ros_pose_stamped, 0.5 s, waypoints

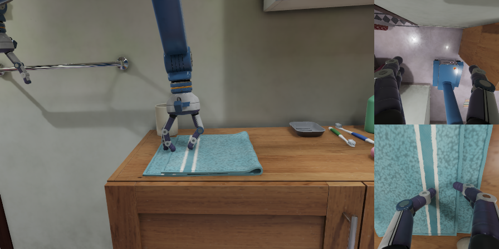R 559 -370 25, -9 -6 -99, 0 100 -6, 44, tips 0 -9 145, 12 40 147, -12 64 147. L 659 225 220, 0 0 -100, 0 -100 0, 126, tips 0 75 145, 12 -74 147, -12 -74 147. Camera -153 -452 267, 96 11 -25, 10 -99 -5
right_pose: {position: {x: 0.5586, y: -0.3702, z: 0.0249}, orientation: {x: -0.001, y: -0.999, z: 0.030, w: 0.046}}
right_gripper: {position: 0.0441}
right_thumb: {thumb_x: 0.0000, thumb_y: -0.0093, thumb_z: 0.1454}
right_index: {index_x: 0.0115, index_y: 0.0396, index_z: 0.1465}
right_middle: {middle_x: -0.0115, middle_y: 0.0641, middle_z: 0.1466}
left_pose: {position: {x: 0.6590, y: 0.2252, z: 0.2201}, orientation: {x: 1.000, y: -0.001, z: -0.001, w: 0.000}}
left_gripper: {position: 0.1261}
left_thumb: {thumb_x: 0.0000, thumb_y: 0.0752, thumb_z: 0.1454}
left_index: {index_x: 0.0115, index_y: -0.0741, index_z: 0.1465}
left_middle: {middle_x: -0.0115, middle_y: -0.0741, middle_z: 0.1465}

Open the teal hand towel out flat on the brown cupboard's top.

right_pose: {position: {x: 0.5575, y: -0.3658, z: 0.0202}, orientation: {x: 0.000, y: -0.999, z: 0.030, w: 0.045}}
right_gripper: {position: 0.0439}
right_thumb: {thumb_x: 0.0000, thumb_y: -0.0090, thumb_z: 0.1453}
right_index: {index_x: 0.0115, index_y: 0.0401, index_z: 0.1468}
right_middle: {middle_x: -0.0115, middle_y: 0.0644, middle_z: 0.1464}
left_pose: {position: {x: 0.6589, y: 0.2253, z: 0.2203}, orientation: {x: 1.000, y: -0.001, z: 0.000, w: 0.001}}
